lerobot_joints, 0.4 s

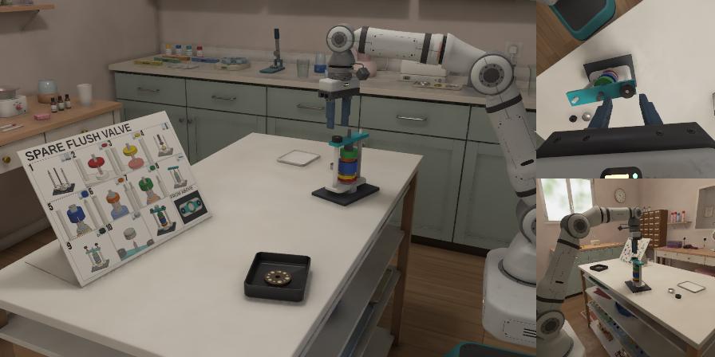R joints -4 20 65 1 95 33, 599 35 221, 0 1 -100, 50 87 1, 44. Torso joints 245. Base. Camera 261 1426 597, 34 -87 -35, -93 -36 0
{"j1.pos": -3.5, "j2.pos": 20.4, "j3.pos": 65.0, "j4.pos": 0.6, "j5.pos": 94.8, "j6.pos": 33.4, "grip.pos": 40, "t1.pos": 245.3, "forward.pos": 0.0, "left.pos": 0.0, "turn_left.pos": 0.0}

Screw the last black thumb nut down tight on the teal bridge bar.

{"j1.pos": 1.5, "j2.pos": 22.9, "j3.pos": 58.4, "j4.pos": 0.5, "j5.pos": 99.0, "j6.pos": 16.9, "grip.pos": 40, "t1.pos": 245.3, "forward.pos": 0.0, "left.pos": 0.0, "turn_left.pos": 0.0}
